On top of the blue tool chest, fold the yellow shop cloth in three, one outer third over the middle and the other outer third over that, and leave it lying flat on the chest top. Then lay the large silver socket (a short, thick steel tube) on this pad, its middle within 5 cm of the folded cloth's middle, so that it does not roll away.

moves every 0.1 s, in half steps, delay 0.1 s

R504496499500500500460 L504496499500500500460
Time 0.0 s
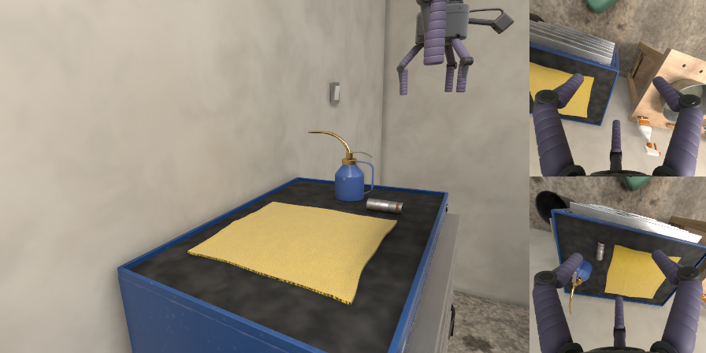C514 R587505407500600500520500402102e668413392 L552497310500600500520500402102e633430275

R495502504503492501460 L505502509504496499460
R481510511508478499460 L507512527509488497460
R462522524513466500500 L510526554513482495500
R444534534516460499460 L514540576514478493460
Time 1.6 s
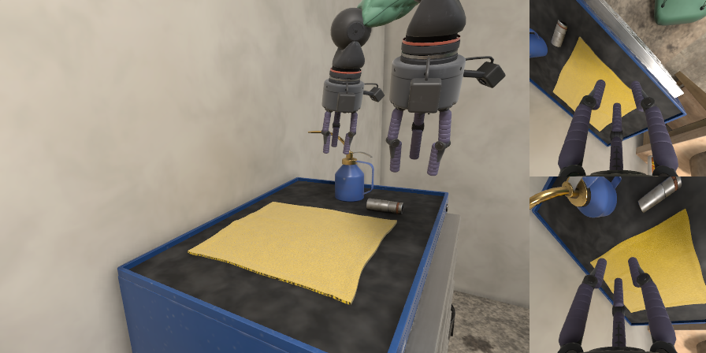C514 R541534435491596527584522451038e624436401 L561530372507595532562521424044e624448301

R403556557517456500500 L519564627519476493500
R403556557517456500500 L520566629519478493500
R406558558517456500500 L519566627519478493500
R408560558517456500500 L521566626519476493500
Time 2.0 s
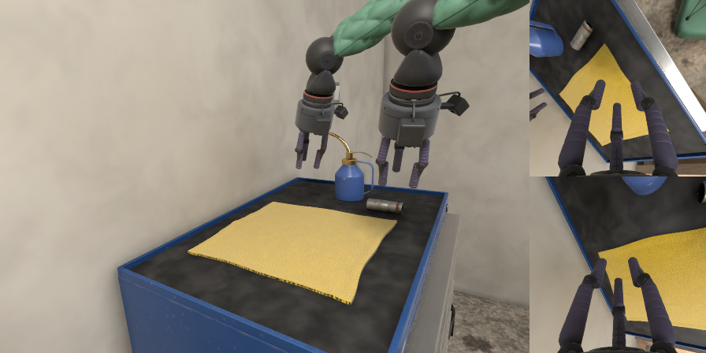C514 R527542444486594531593524471038e615446403 L563540390506591540570525433044e623455309

R413566554518456502500 L519572621519476493500
R420572549518456502500 L518578612517476494500
R434574540518456502500 L516582594517476494500
R449572529517456500500 L512580572519476493500
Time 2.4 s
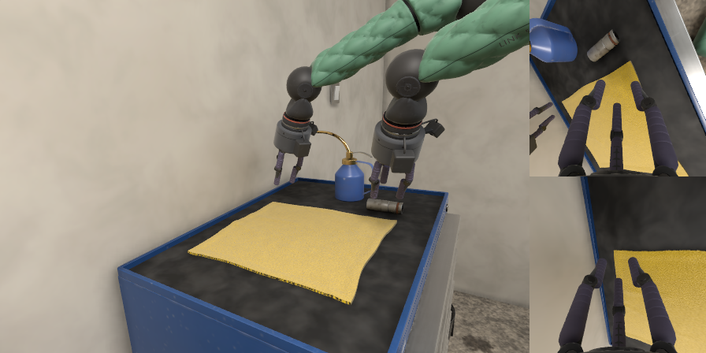C514 R512556453477591535597525500038e604466405 L566554411504587550581527447044e624471323

R468560518517462500500 L508570548517478494500
R482546510513470502500 L507554527514484497500
R491528505509482501500 L505534513508490499500
L503516503
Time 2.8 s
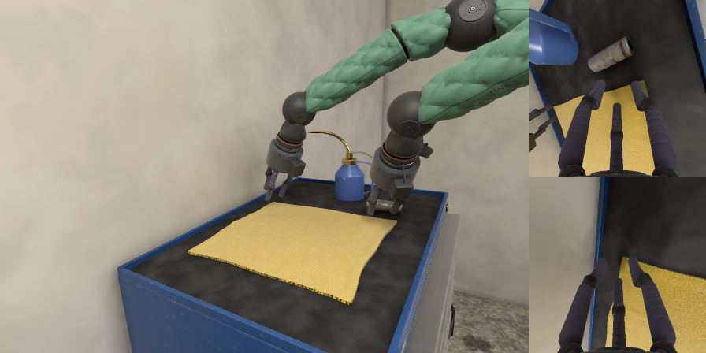C514 R507564456471588537595524518038e601473406 L567564418501583556586528457044e624478326

hold
hold
hold
hold
hold
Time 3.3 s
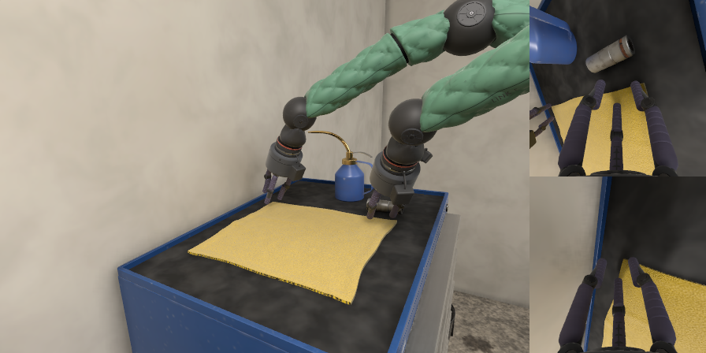C514 R507566456470588537595524521038e601475406 L567565418500582557586529459044e623479326

hold
R507492495 L505494496
L507492495
hold
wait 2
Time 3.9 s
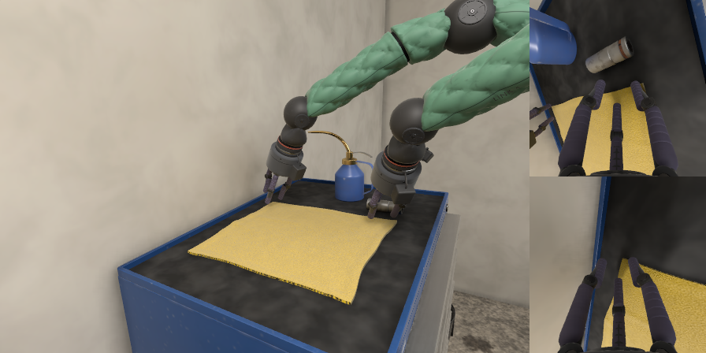C514 R507565456470588537595524521038e601474406 L567565418500582557586529459044e624478326

hold
R504498494 L503500497
R504506488 L501506496
R505512483 L500512494
R504516486 L500516494
R504514492 L501514496
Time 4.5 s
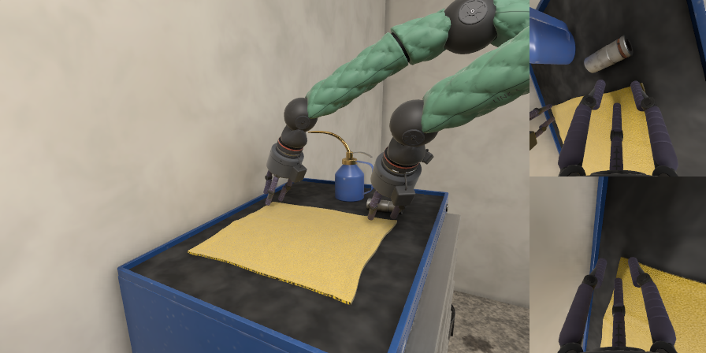C514 R507567454470588537595524521038e601475406 L567566418500582557586529458044e623480325

R503512497 L503512497
R503512497 L503512497
R503512497
L504510499
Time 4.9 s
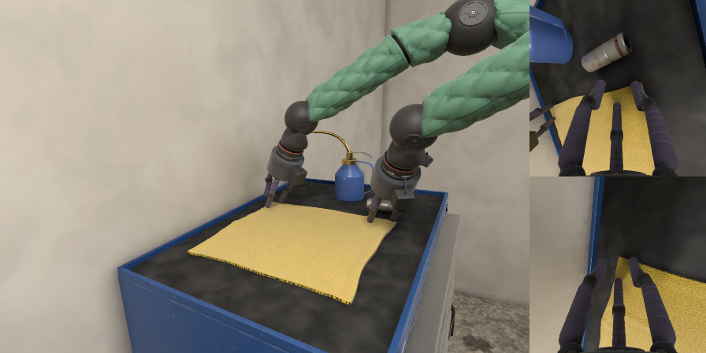C514 R507568454469587538595524521038e601476406 L567567417500582557586529459044e623481326

hold
R503510497500498500490 L506508498499500498490
hold
hold
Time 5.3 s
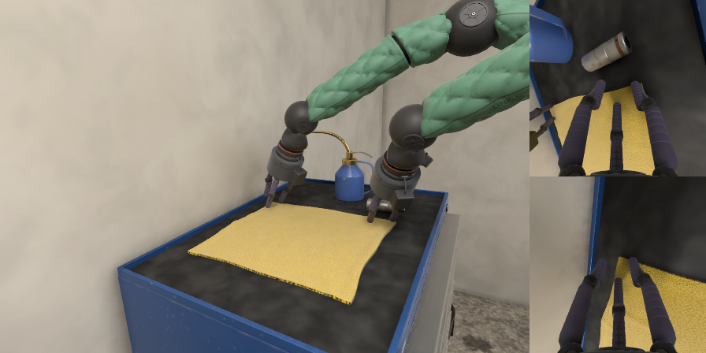C514 R507568454469587538595524521038e601476406 L566567417500582557586529459044e623481326

R505508496 L506506498500500500500
L506504498500500500497
hold
hold
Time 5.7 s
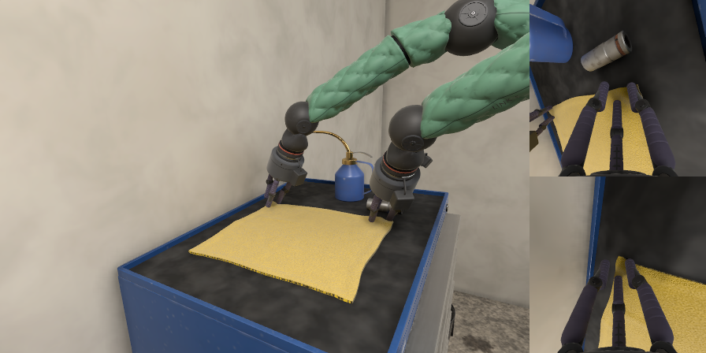C514 R507568454469587538594525522028e601475406 L566568417500582558586529459031e623481326

L506506498
hold
hold
R506508498
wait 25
L506508498
hold
L506506498
hold
hold
hold
hold
hold
hold
hold
hold
hold
hold
hold
R505508496499502498490 L505508496499500498490
R504508492499502498490 L500508494499500498490
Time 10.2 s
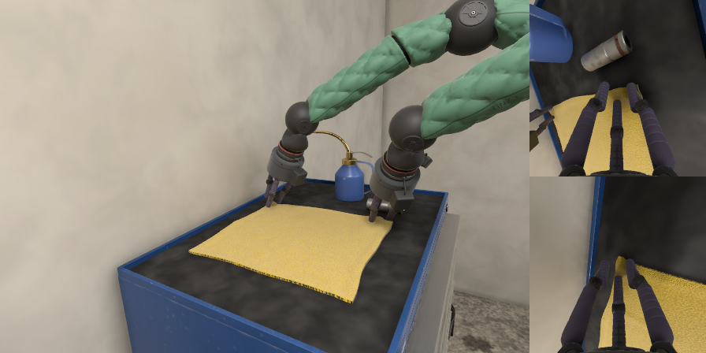C514 R507568454469587538594525521028e601475406 L566568417500582558586529459031e623481326

R503510490499500498490 L495510491500500500490
R502510487 L490510491
R502510487500500500490 L490510489500500500490
R503510484500500500491 L490508491499500498490
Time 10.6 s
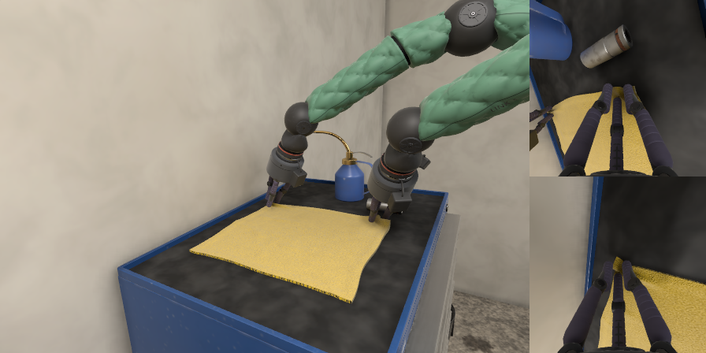C514 R507568453469587538595524521017e600476405 L564568417500582558586529459019e622483325

R504510486500500500491 L492508490499500498490
R504510486499500498491 L495506493500500500495
L497506492498500501500
hold
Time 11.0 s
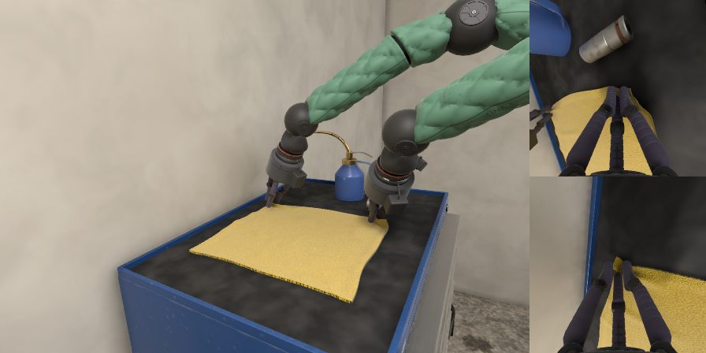C514 R506568452469587538595524521017e600475405 L563569416500582558586529459006e621484325

hold
hold
hold
R506506498498500501495
